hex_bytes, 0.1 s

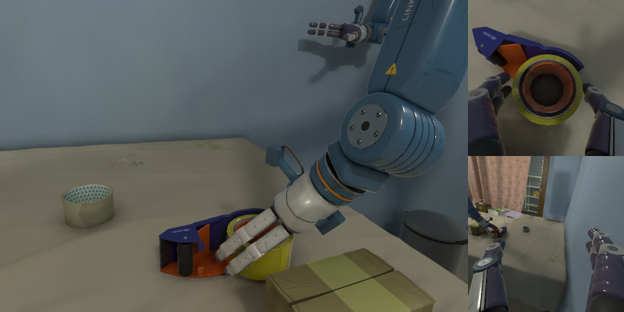R 297 -76 1054, -85 6 -52, -52 -21 83, 126, tips 0 -75 146, 12 74 147, -12 74 147. L 47 255 389, -46 79 41, 67 1 74, 114, tips 0 67 145, 12 -63 147, -12 -64 146. Camera 290, 1 31 95, 100 -4 0

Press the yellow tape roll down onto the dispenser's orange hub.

8008008008008008000008008008008008008008008008008327FB7A38008008001AA800800800800800800800800800
